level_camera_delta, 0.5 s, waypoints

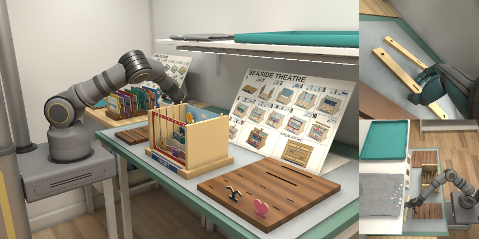R 42 425 1324, 2 100 1, 88 -2 47, 32, tips 13 17 104, 18 62 105, 3 62 105. Base. Camera 445, -1 29 96, 100 2 0

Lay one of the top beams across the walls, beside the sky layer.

R500500500500500500470t501510500i500490500m500490500 B501501500
